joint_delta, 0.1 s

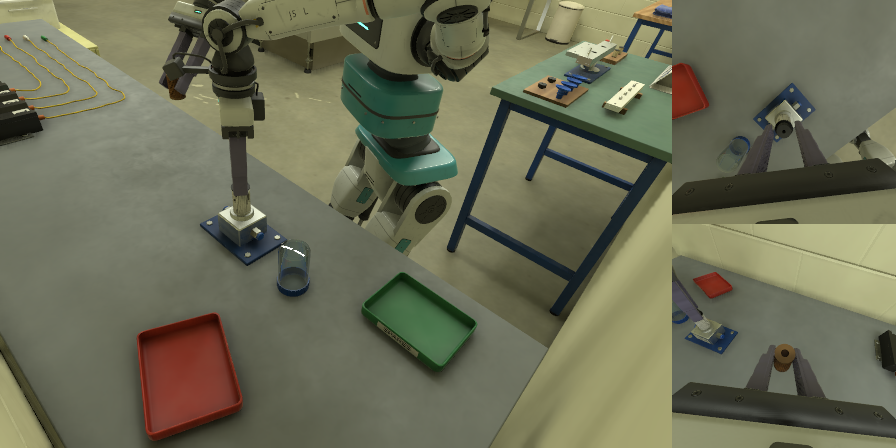R joints 98 32 -91 106 -111 54 -138, 563 17 1048, 54 47 -70, 66 -76 0, 32. L joints -47 139 38 95 121 -70 26, 486 293 980, 0 0 -100, -13 -99 0, 40. Torso joints 353. Base. Camera 589 918 1417, -33 -69 -64, -93 36 10

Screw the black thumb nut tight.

R501500501500501500499496 L501499498501500499794500 B500500500
